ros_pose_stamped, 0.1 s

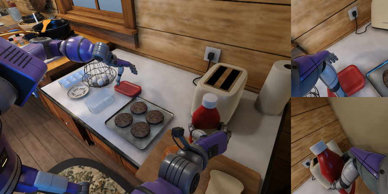R 676 17 189, 13 90 -43, 99 -13 2, 69, tips 14 6 125, 20 90 125, 3 90 125, -13 86 121. L 425 475 93, 6 -7 -100, -73 -68 1, 96, tips 15 21 118, 21 -114 119, 4 -115 121, -12 -115 117. Camera 484 -301 613, 3 76 -65, 99 -10 -7
right_pose: {position: {x: 0.6761, y: 0.0169, z: 0.1893}, orientation: {x: -0.631, y: -0.561, z: -0.410, w: 0.345}}
right_gripper: {position: 0.0695}
right_thumb: {thumb_x: 0.0144, thumb_y: 0.0055, thumb_z: 0.1246}
right_index: {index_x: 0.0202, index_y: 0.0903, index_z: 0.1253}
right_middle: {middle_x: 0.0032, middle_y: 0.0896, middle_z: 0.1252}
right_ring: {ring_x: -0.0130, ring_y: 0.0859, ring_z: 0.1214}
left_pose: {position: {x: 0.4248, y: 0.4749, z: 0.0933}, orientation: {x: 0.917, y: -0.396, z: 0.040, w: 0.022}}
left_gripper: {position: 0.0960}
left_thumb: {thumb_x: 0.0148, thumb_y: 0.0206, thumb_z: 0.1184}
left_index: {index_x: 0.0213, index_y: -0.1137, index_z: 0.1191}
left_middle: {middle_x: 0.0042, middle_y: -0.1146, middle_z: 0.1207}
left_ring: {ring_x: -0.0124, ring_y: -0.1150, ring_z: 0.1168}

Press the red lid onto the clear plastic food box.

right_pose: {position: {x: 0.6757, y: 0.0165, z: 0.1909}, orientation: {x: -0.631, y: -0.560, z: -0.411, w: 0.345}}
right_gripper: {position: 0.0547}
right_thumb: {thumb_x: 0.0182, thumb_y: 0.0525, thumb_z: 0.1136}
right_index: {index_x: 0.0201, index_y: 0.0606, index_z: 0.1224}
right_middle: {middle_x: 0.0039, middle_y: 0.0751, middle_z: 0.1233}
right_ring: {ring_x: -0.0125, ring_y: 0.0798, ring_z: 0.1217}
left_pose: {position: {x: 0.4180, y: 0.4866, z: 0.0813}, orientation: {x: 0.921, y: -0.389, z: 0.030, w: 0.013}}
left_thumb: {thumb_x: 0.0148, thumb_y: 0.0209, thumb_z: 0.1183}
left_index: {index_x: 0.0212, index_y: -0.1139, index_z: 0.1190}
left_middle: {middle_x: 0.0042, middle_y: -0.1146, middle_z: 0.1202}
left_ring: {ring_x: -0.0124, ring_y: -0.1148, ring_z: 0.1164}
